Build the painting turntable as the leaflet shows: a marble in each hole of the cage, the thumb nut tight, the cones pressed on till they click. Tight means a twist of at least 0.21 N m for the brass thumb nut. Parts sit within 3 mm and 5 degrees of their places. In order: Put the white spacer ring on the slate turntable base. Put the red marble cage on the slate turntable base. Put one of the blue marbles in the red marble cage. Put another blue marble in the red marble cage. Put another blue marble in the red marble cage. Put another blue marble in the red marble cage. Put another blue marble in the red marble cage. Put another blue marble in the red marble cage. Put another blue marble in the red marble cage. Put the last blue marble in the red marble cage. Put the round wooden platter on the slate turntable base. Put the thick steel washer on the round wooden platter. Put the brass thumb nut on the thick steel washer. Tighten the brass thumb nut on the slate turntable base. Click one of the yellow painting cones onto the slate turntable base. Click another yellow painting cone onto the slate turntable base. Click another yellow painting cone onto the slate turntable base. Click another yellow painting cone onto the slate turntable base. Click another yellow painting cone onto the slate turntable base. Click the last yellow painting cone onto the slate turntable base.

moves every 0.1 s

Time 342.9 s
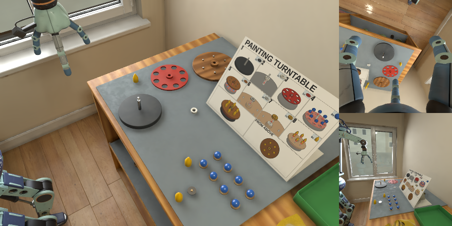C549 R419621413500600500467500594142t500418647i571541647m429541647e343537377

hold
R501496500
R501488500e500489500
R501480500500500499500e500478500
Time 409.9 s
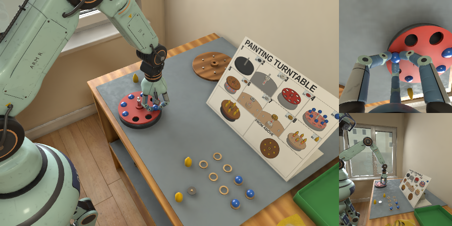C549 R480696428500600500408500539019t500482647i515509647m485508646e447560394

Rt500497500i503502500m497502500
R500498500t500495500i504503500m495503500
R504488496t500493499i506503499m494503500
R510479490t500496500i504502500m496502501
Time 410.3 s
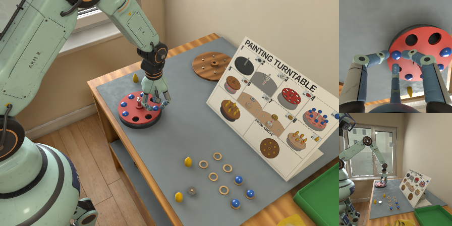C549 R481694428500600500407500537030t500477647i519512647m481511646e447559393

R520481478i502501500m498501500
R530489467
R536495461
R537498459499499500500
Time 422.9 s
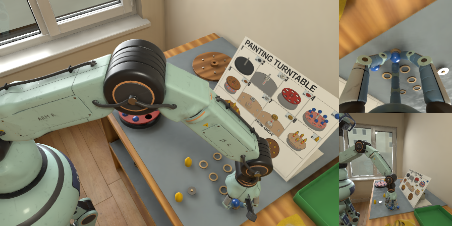C549 R543702335500600500412500547022t500481647i516510648m484509647e479580341

Rm502499500
R500499500t500507498i492495497m504498498
R500493500t500511497i488493495m508496496
R500486500i488493495m509495495
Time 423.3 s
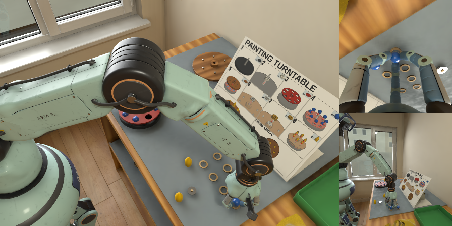C549 R543700335500600500412500547019t500482647i515510647m486508647e479579341

R499482500
R499482500i489492495
R500489500
Rt500508496
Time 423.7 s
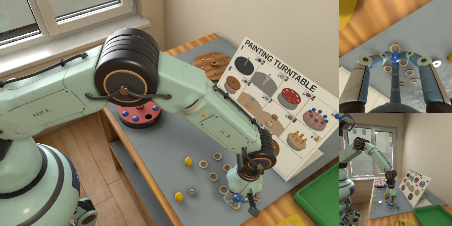C549 R543694335500600500412500547019t500482647i514510647m486508646e477575341

hold
hold
R492493513
R483487527500502500500
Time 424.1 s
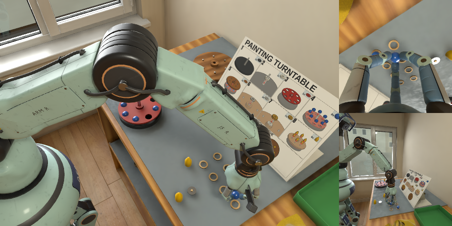C549 R540692339500600500412500547019t500482647i514510647m486508646e476573342

R476488537500503500500
R473493543500503500500
R472496546500503501500
R472496546500504501500
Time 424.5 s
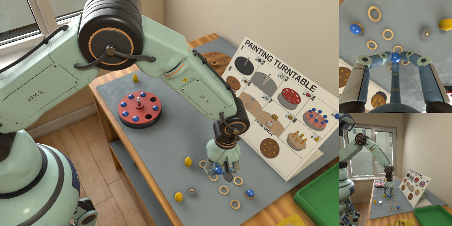C549 R531689355500600499414501551019t500482647i514510647m486508646e470564352

R472496545501504500500i489491494m510494495
R472496545501504500500i490492494m509495495
R472496545500504501500
R471497546500504501500
